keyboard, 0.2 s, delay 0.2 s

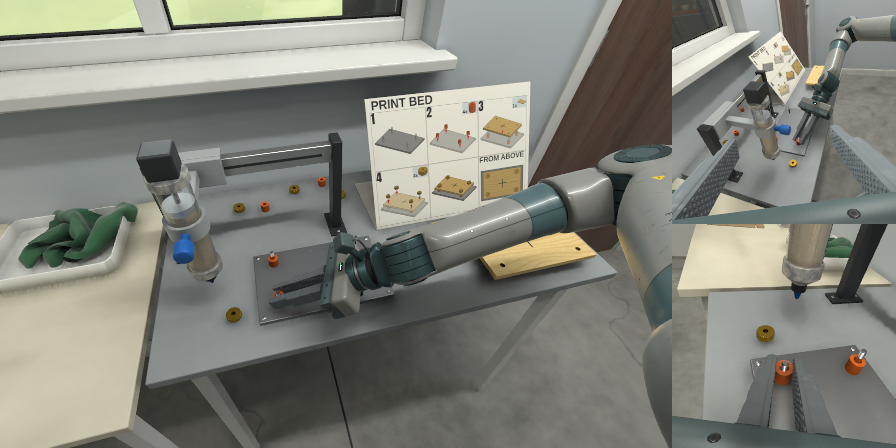R -106 535 357, -84 53 8, 10 0 99, 19. L -385 184 181, 71 44 55, 62 0 -79, 110. Base. Head -14 44. Camera 575, 0 70 72, 100 0 0

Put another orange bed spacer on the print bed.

R> d1 f1 w1 x19
